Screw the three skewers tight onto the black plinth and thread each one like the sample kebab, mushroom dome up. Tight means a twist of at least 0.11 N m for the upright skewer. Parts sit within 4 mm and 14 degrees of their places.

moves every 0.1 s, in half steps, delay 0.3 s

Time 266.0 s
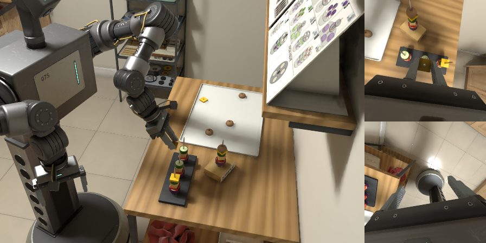C540 R416713416500600500411500455110e367628383 L495723484553584490480501402031e480627533

hold
hold
hold
L508500498
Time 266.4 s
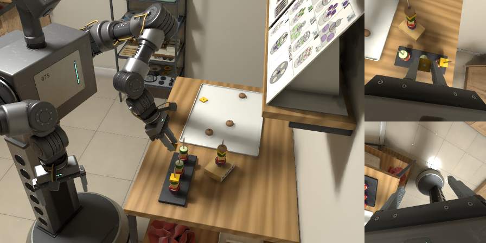C540 R416713416500600500411500455110e367628383 L495724484553584489480500402031e480628532

L519500498
L527502496
L529504495
L524504495
L516504497
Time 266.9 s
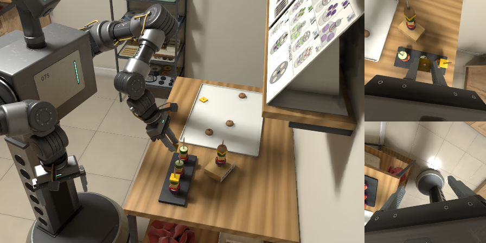C540 R416713416500600500411500455110e367628383 L497724483553584489480500402031e481629533

L507506497
L502510499
L500514500
L500516500
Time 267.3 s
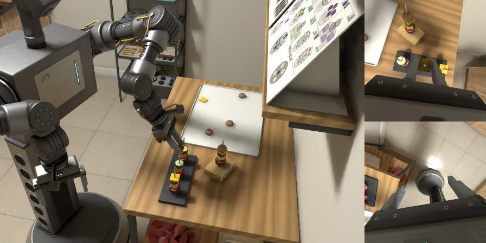C540 R416713416500600500411500455110e367628383 L501725482553584489480500402031e482630534

L500526500
L500538500e503522488
L501552502
L500556500
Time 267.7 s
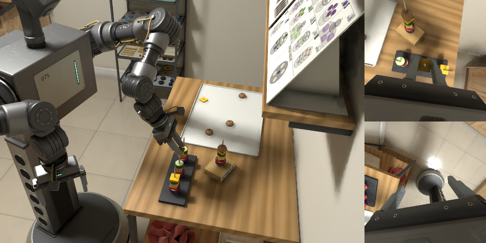C540 R416713416500600500411500455110e367628383 L502728482553584489480500402031e483632533

L498554501
L500540500
L501522502
L500508500
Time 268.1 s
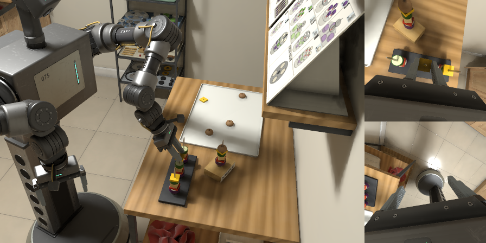C540 R416713416500600500411500455110e367628383 L502737482553584490480500402031e484638530

hold
hold
hold
L501500502500500500514
